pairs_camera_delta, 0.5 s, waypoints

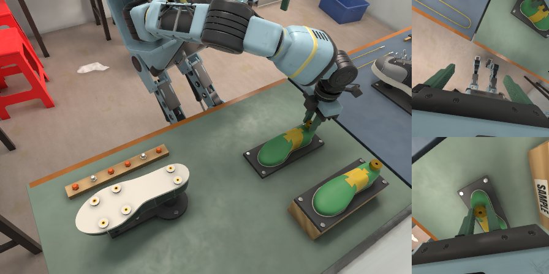R 320 -42 873, -5 62 79, 29 76 -58, 25. L 275 -422 871, -5 61 79, -70 54 -47, 110. Base. Camera 738, 5 -61 -79

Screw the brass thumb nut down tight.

R: position x=+0 y=-1 z=+1 rotation rx=+0.2 ry=-1.6 rz=-1.9 grip=+11 | L: position x=+0 y=+0 z=+0 | base forward=+0 left=+0 turn_left=+0.0
